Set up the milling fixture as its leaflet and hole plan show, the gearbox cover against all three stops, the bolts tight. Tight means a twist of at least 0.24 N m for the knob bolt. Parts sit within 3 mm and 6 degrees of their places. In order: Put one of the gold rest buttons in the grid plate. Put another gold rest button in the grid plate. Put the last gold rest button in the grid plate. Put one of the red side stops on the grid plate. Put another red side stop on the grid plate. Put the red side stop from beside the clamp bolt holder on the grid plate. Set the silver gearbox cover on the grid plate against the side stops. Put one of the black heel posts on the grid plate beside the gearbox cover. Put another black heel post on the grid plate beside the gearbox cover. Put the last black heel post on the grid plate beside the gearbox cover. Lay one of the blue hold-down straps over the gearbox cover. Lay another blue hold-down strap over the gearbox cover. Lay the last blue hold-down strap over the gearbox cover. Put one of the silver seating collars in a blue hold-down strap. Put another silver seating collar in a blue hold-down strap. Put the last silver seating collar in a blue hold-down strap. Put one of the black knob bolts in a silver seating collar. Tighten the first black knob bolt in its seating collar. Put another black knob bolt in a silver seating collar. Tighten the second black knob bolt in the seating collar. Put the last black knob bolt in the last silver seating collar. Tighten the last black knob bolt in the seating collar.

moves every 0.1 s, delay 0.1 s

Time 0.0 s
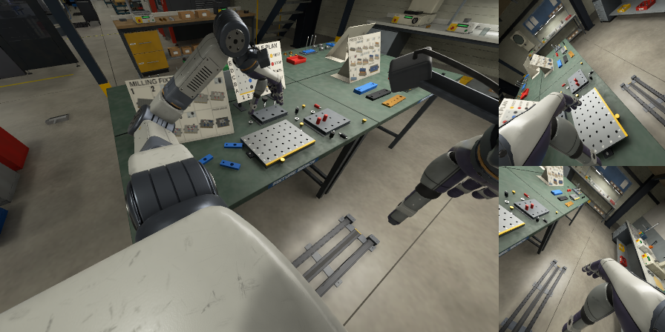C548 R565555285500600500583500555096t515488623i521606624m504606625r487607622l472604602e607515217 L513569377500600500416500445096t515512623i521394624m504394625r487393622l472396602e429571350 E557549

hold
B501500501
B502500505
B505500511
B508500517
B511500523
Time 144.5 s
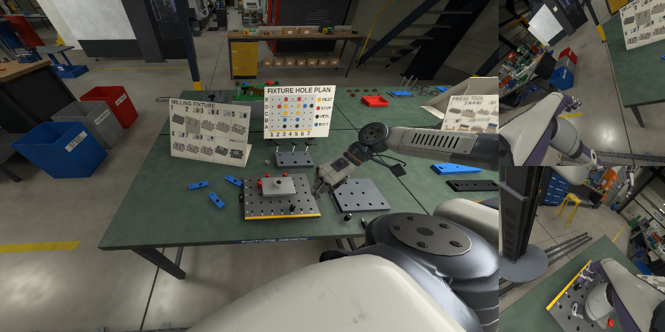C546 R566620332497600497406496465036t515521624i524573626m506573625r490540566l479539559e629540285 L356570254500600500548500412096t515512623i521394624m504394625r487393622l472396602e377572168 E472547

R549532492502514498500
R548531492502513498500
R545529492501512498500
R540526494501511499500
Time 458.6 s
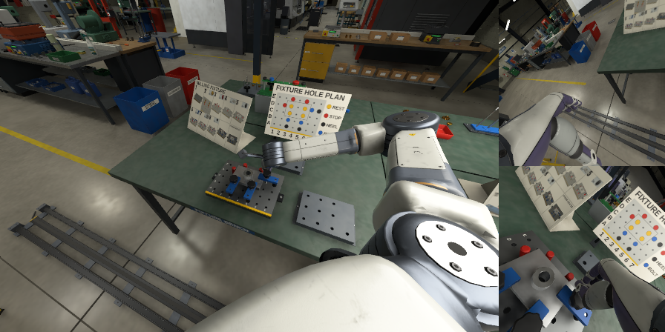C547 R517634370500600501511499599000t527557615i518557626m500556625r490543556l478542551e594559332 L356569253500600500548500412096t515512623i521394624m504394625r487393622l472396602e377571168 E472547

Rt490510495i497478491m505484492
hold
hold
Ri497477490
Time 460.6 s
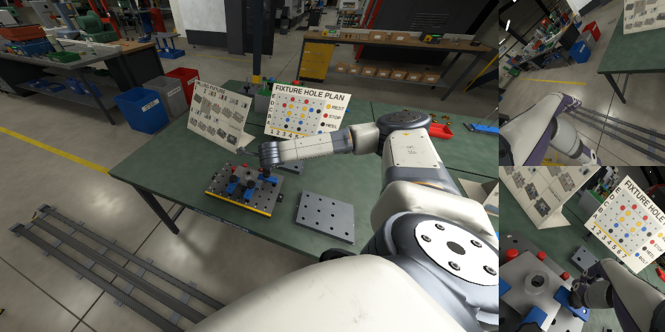C546 R518634370500600501525499597000t533556616i525556626m506555625r490543556l478542551e591560334 L356568254500600500548500412096t515512623i521394624m504394625r487393622l472396602e376571168 E472547

hold
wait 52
Rt490509496i495481492m499485492r500499500
Rt487493503i498496497m500498496r500498503l501499503
Rt490472508i499512500m501513500r500496505l501497505
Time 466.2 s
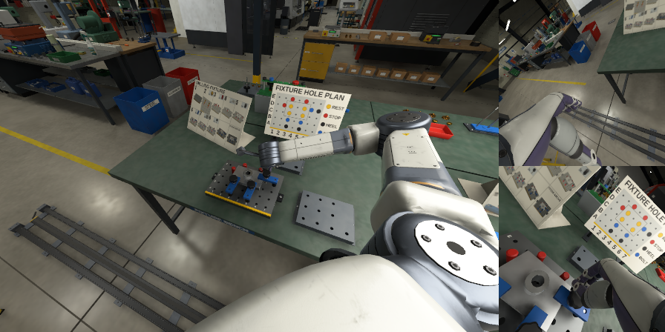C546 R518634370500600501525499597000t534555616i526556626m505556625r490542557l478542551e591560334 L356568254500600500548500412096t515512623i521394624m504394625r487393622l472396602e376571168 E472547

Rt488463509i498519500m501519500r500498509l501498507
Rt488458509i500517500m501518500
Rt486456507i499511499r500501504l500500504
Rt484473499m500504500r500500502
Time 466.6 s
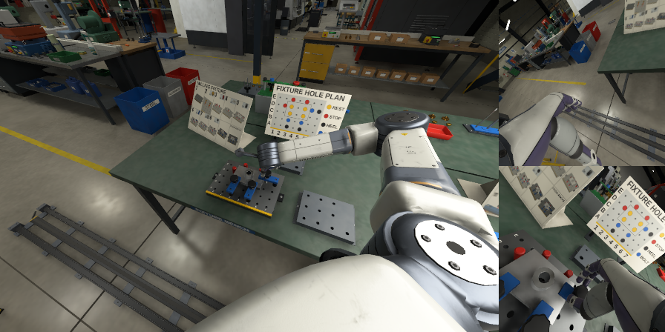C546 R518634369500600500524500597044t522517624i524575626m506577625r490540565l479539558e591560336 L356569254500600500548500412096t515512623i521394624m504394625r487393622l472396602e377571169 E472547

Rt491496500
Rt497507500i500501500
Rt502511501m500499500
hold
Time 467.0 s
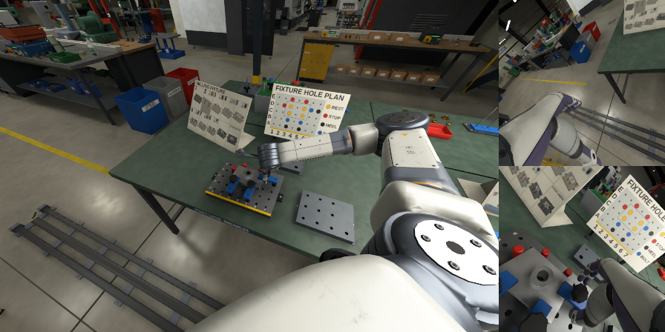C546 R517634368500600500524500597048t514514624i523576625m506577625r490540566l479539559e591560335 L356568254500600500548500412096t515512623i521394624m504394625r487393622l472396602e377571169 E472547

Rt501503500
hold
hold
R500500500500491500500
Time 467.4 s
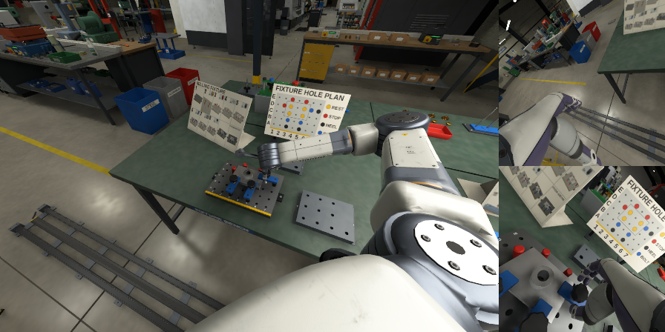C546 R517634368500600500524500597044t515517624i523576625m506576625r490540566l479539559e590560335 L356568254500600500548500412096t515512623i521394624m504394625r487393622l472396602e376571169 E472547

R499500500499473500500
R501500500499457500500e531491479
R501500499500448501500
R501499500501455501500
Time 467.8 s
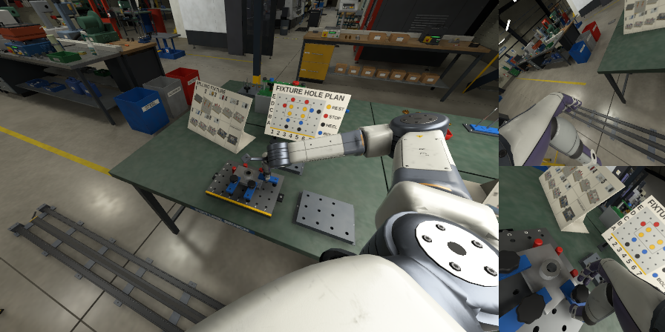C546 R517634368501600499487501599044t515517624i523576625m506576625r490540566l479539559e597559332 L356569254500600500548500412096t515512623i521394624m504394625r487393622l472396602e377571169 E472547

R500499500501474501500
hold
R499500500
hold
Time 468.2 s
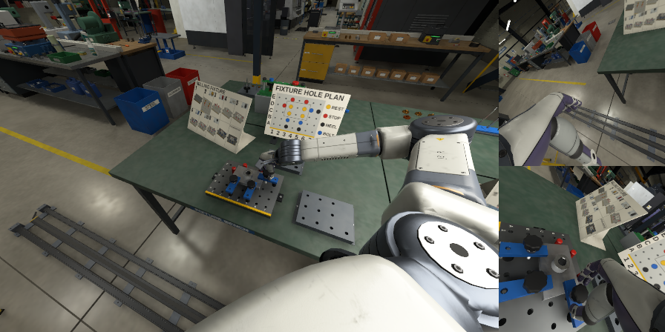C546 R517634368500600500456500590044t515517624i523576625m506576625r490540566l479539559e604557326 L356569254500600500548500412096t515512623i521394624m504394625r487393622l472396602e377571169 E472547

hold
hold
hold
R501501499
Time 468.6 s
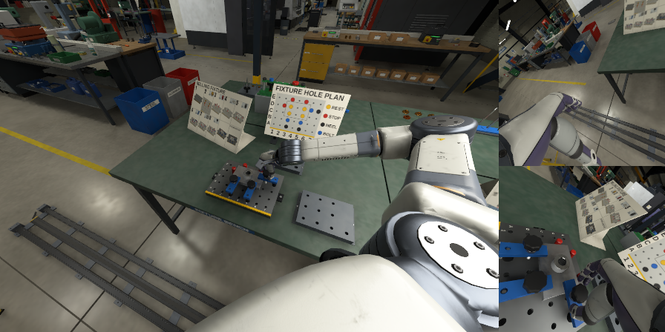C546 R517634368500600500456500590044t515517624i523576625m506576625r490540566l479539559e604557326 L356568254500600500548500412096t515512623i521394624m504394625r487393622l472396602e376571169 E472547

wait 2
R500500500
hold
Rt500504500i500496500m500496500
Ri500495500m500495500
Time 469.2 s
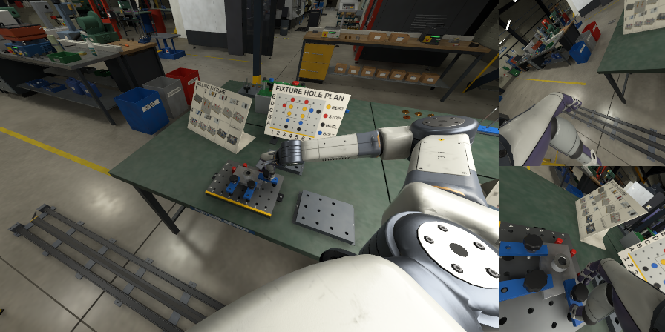C546 R518634368500600500456500590044t515517624i523576625m506576625r490540566l479539560e604557326 L356568254500600500548500412096t515512623i521394624m504394625r487393622l472396602e377571169 E472547

Rt500504500
Rt500504500i500495500m500495500
Rt500504500i500495500m500495500
Rt500504500
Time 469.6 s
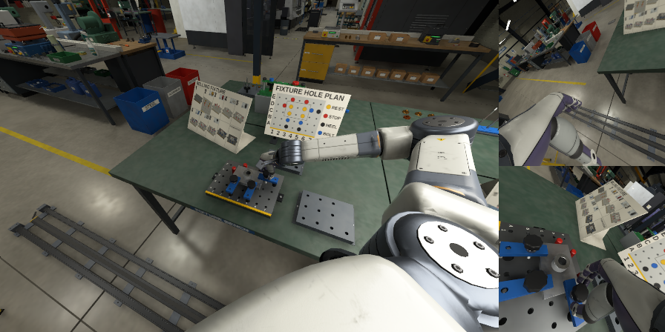C546 R518634368500600500456500590035t515521624i523571625m506571625r490540566l479539560e604557326 L356569254500600500548500412096t515512623i521394624m504394625r487393622l472396602e377571169 E472547

Rt500504500i500495500m500501500
Rt500511498i500495499m500495498r500500499l500500499
Rt502524493i499489497m500488496r500500497l500500497
R500500500t502528491i498487496m500485495l501500497
Rt502524492i498489496m500488495r500500497
Rt502525492i498487496m499487495r500500497l501501498
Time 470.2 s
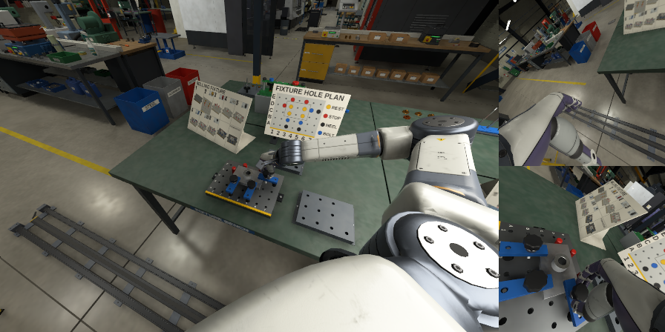C546 R518634368500600500457500590027t515525624i524567625m506568625r490540562l479540556e604557326 L356569254500600500548500412096t515512623i521394624m504394625r487393622l472396602e377571169 E472547

Rl501500498
R500499500500506500500r500500497l500500498
R500499500500513500500m500487496r500500497l500500498
R500500500500518500500t503527491i498486496m500486495l500500498
R500500501500520500500t505531489i498485495m500484494r500501497l500501498e489500510
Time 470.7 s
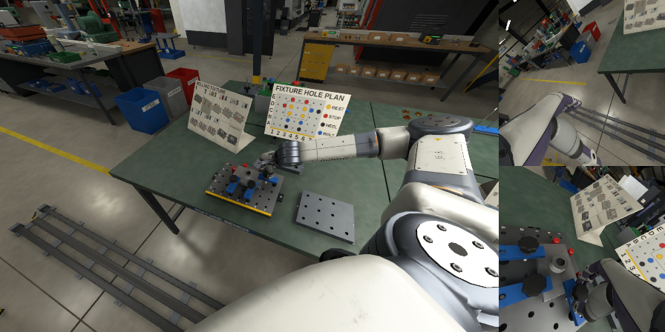C546 R518634368500600500466500594027t513525624i524566625m506568625r491540559l479540554e603557327 L356569254500600500548500412096t515512623i521394624m504394625r487393622l472396602e377571169 E472547

R501500501500521500500t507534487i497484495m499482493l500501498
R501499501500521500500t509535485i497483494m499481492
R501500501500521500500t511536486i497484495r499501499l500501499
R502499501500520499500t514536486
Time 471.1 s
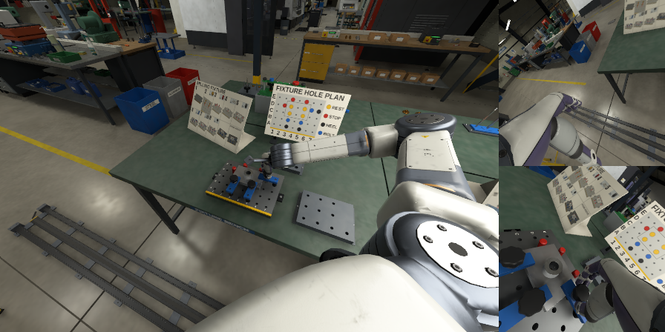C546 R517634368499600500491500600026t508526623i524564625m506569625r491541557l479541552e599558330 L356569254500600500548500412096t515512623i521394624m504394625r487393622l472396602e377571169 E472547

R503499500500514499500
Rt518536485m499480492r500502499
hold
Rt520536485
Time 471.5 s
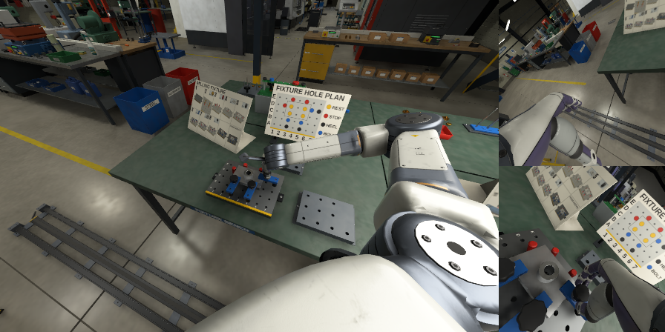C546 R517634368500600500505500600025t506526623i525563625m508569625r490542556l478541551e595559332 L356569254500600500548500412096t515512623i521394624m504394625r487393622l472396602e377571168 E472547

hold
Rt521536485i496485494m497479491
hold
Rt521537484
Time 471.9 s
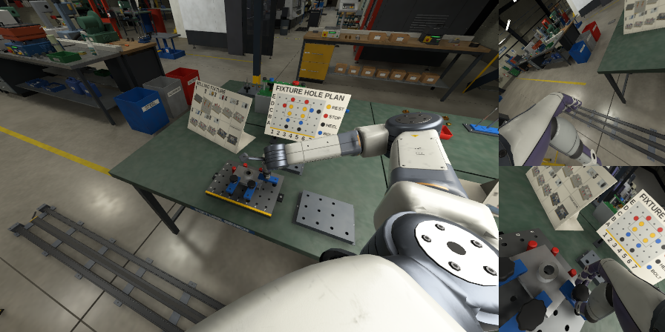C546 R517634368500600500505500600025t508526624i525564625m507569625r490543556l478541551e595559333 L356569254500600500548500412096t515512623i521394624m504394625r487393622l472396602e377571169 E472547

hold
Rt521537484i495483494
hold
hold
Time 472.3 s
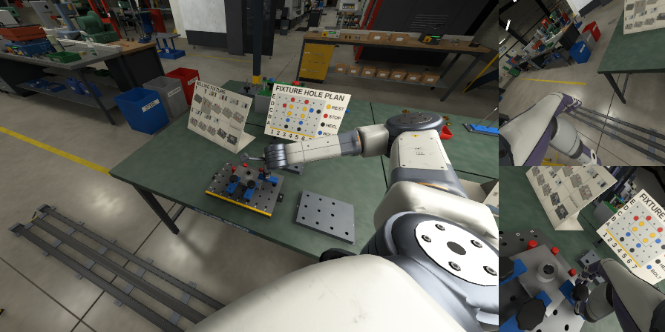C546 R517634368500600500505500600026t510526624i525565625m506569625r490543556l478541551e595559333 L356568254500600500548500412096t515512623i521394624m504394625r487393622l472396602e377571169 E472547

hold
hold
hold
hold
hold
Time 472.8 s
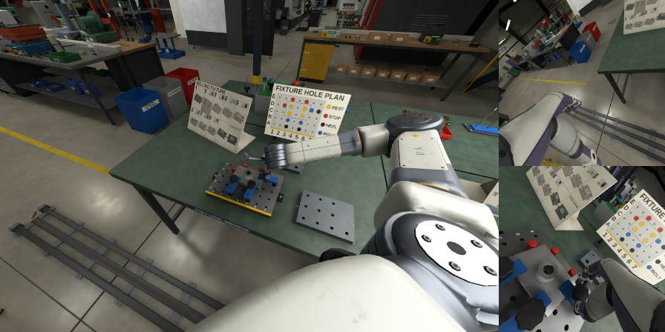C546 R518634368500600500505500600026t511526624i524566625m506568625r490543556l478541551e595559332 L356569254500600500548500412096t515512623i521394624m504394625r487393622l472396602e377571169 E472547

hold
hold
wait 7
Ri496481492
hold
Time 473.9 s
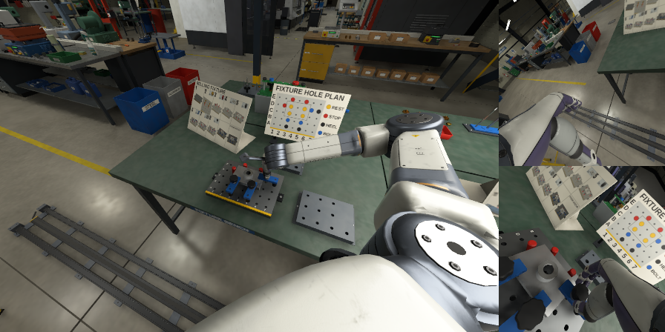C546 R518634368500600500505500600026t512526624i524566625m506568625r490543556l478541551e595559332 L356569254500600500548500412096t515512623i521394624m504394625r487393622l472396602e377571169 E472547

hold
hold
hold
hold
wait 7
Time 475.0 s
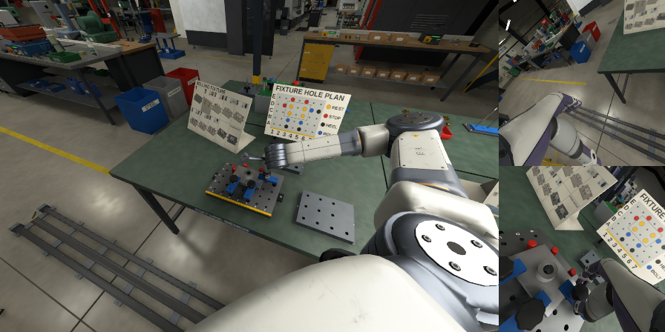C546 R518634368500600500505500600026t512526624i523566625m506568625r490543556l478541551e595559332 L356569254500600500548500412096t515512623i521394624m504394625r487393622l472396602e377571169 E472547

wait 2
Rt513529490i497485495m499485494
Rt505510498i499495499m500495498
Rt500499500i500501500m500501500
Rt500497500i500503500m501503500
Rt501495500i500505500m500505500
Rt502484500i500517500m500517500r500498504l500499502
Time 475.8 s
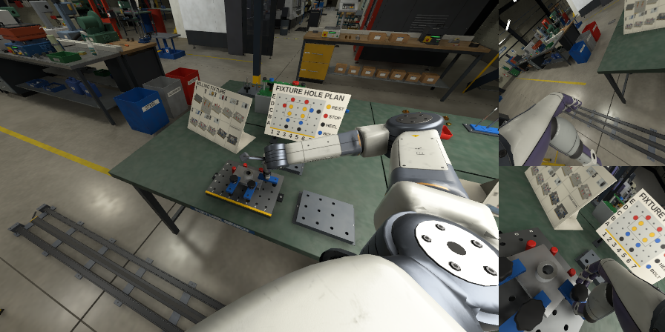C546 R518634368500600500506500600031t512523624i524569625m506570626r490543556l478541551e595559333 L356569254500600500548500412096t515512623i521394624m504394625r487393622l472396602e377571169 E472547

R499500500t503485500i500519500m500514500r500499503l500498505
Rt502490500i500511500r500498507l500499504
hold
Ri500498500r500500504l500500502
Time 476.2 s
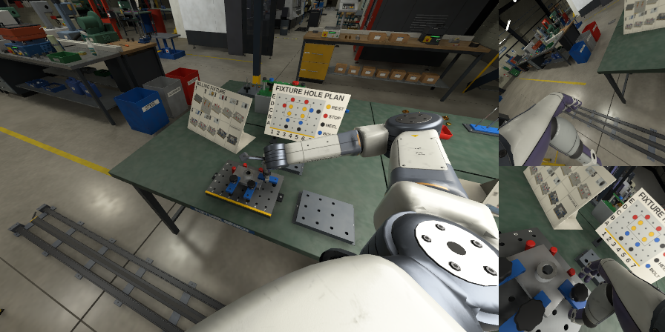C546 R518634368500600500506500600062t514509624i524586625m506585626r490541560l478540555e595559333 L356568254500600500548500412096t515512623i521394624m504394625r487393622l472396602e377571169 E472547

R500498500t501501500m500499500r500500502
R502487499r500500502
R507473497l500500502
R519461492r500500502
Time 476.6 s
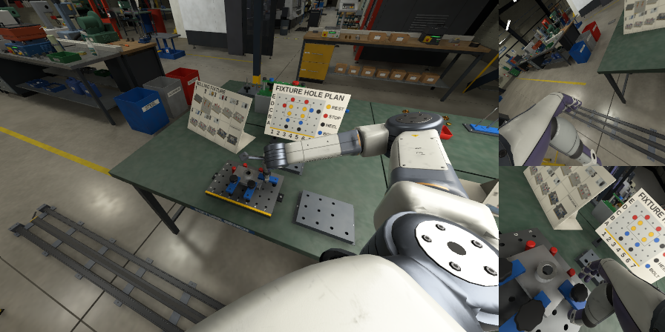C546 R518633368500600500506500600061t515509624i524585625m506584626r490541564l478540557e595559332 L356568254500600500548500412096t515512623i521394624m504394625r487393622l472396602e377571169 E472547

R531456485
R539453482l501500501
R540454481l501499501
R537458483
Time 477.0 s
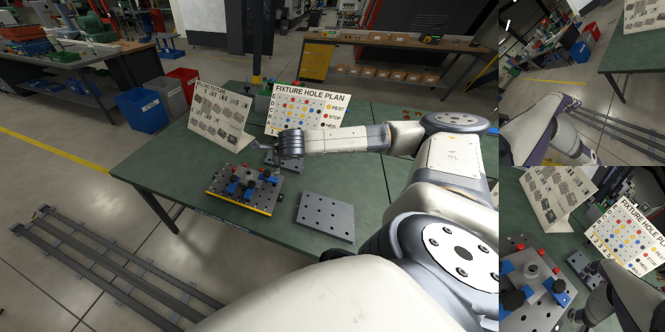C546 R528617364500600500506500600060t515509624i524585625m506584626r490541566l478540559e608554323 L356569254500600500548500412096t515512623i521394624m504394625r487393622l472396602e377571169 E472547

R532462485
R524471489
R517479492
R509489496
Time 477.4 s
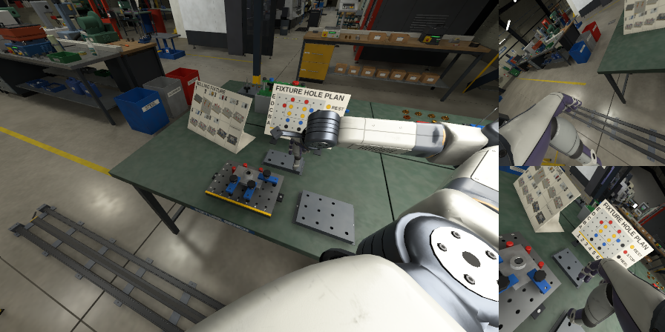C546 R540602358500600500506500600060t515509624i524585625m506584626r490541566l479539559e619552309 L356568254500600500548500412096t515512623i521394624m504394625r487393622l472396602e377571169 E472547

hold
hold
hold
hold
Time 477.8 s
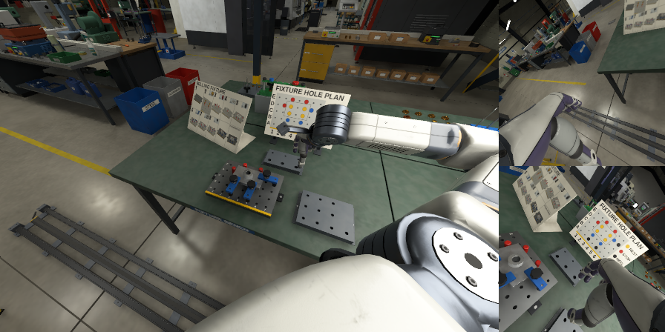C546 R543599357500600500506500600060t515509624i524585625m506584626r490541566l479539559e621552306 L356568254500600500548500412096t515512623i521394624m504394625r487393622l472396602e376571169 E472547

hold
hold
R499500500
hold
hold
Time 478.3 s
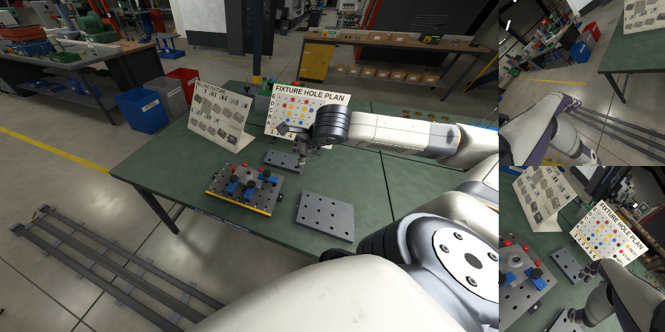C546 R543599357500600500506500600060t515509624i524585625m506584626r490541566l479539559e621552306 L356568254500600500548500412096t515512623i521394624m504394625r487393622l472396602e376571169 E472547

hold
R493507504t500505500i500495500m501495500
R484516508500499500500
R474526512499498500500t500505500i500495500m500495500
R468532515500497500500t499500500i500499500m500499500e475500535
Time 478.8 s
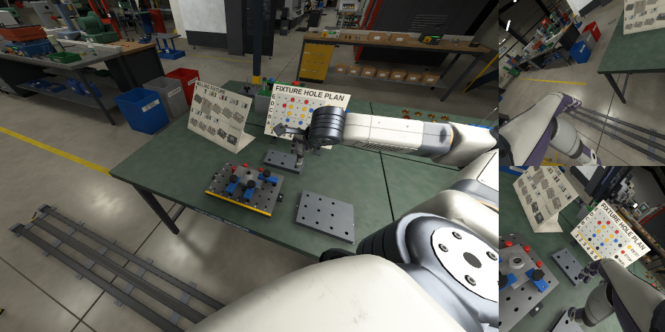C546 R539603359500600500506500600052t515513624i524580625m507580626r490541566l479539559e617552313 L356568254500600500548500412096t515512623i521394624m504394625r487393622l472396602e376571169 E472547

R463536517500496500500t500509499i500495500m500495499r500500499l500500499e470502538
R464535517500496500500t500502500i500498500m500498500r500499500l500500501e468504535
R468532515500497500500t501510499i500494500m500494499r500500499l500500499e470507530
R472527513501498501500t500498500i500501500m500501500r499500500l500500501e474505524
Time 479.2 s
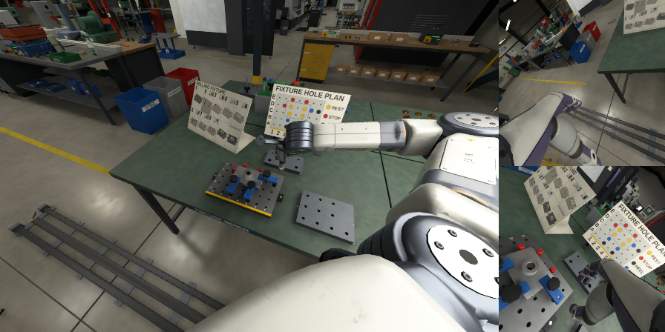C546 R527615364500600499501501600043t515518624i524577626m506576625r490540566l479539559e608553323 L356569254500600500548500412096t515512623i521394624m504394625r487393622l472396602e377571169 E472547

R479521509501498501500i500501500
R485516507
R492517503500499500500
R497521501r501500500
